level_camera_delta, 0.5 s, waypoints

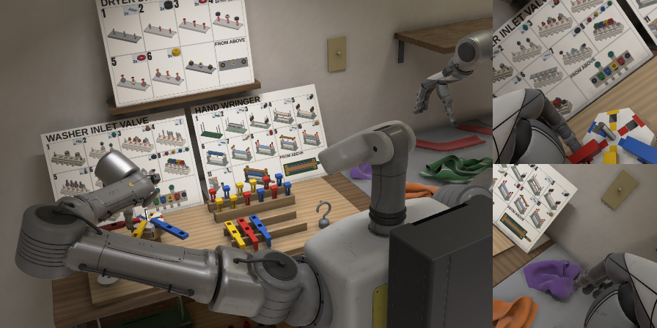R 485 575 1475, 0 100 0, -46 0 89, 104, tips 9 -10 133, 25 112 135, 7 113 135, -11 113 131. L -362 717 1238, -4 100 4, 34 5 -94, 6, tips 16 -35 133, 17 -65 135, 7 -48 68, -11 -46 60. Base. Camera 826, -3 42 91, 100 8 0

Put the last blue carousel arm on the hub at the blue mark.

Rt500500500 L511444501500506500502t500502500i499498500m499502508r500503509 B500500500
